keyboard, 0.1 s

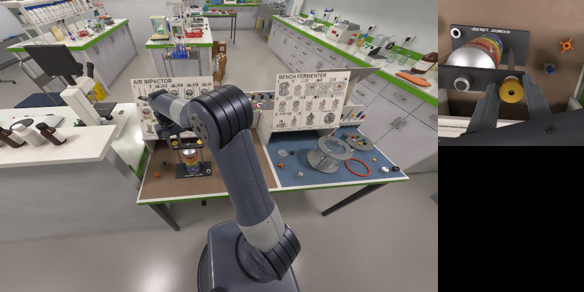R -205 509 457, 0 100 0, -89 0 -45, 31. Base. Head -6 49. Camera 751, 0 75 66, 100 0 0

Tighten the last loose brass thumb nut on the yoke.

> x14
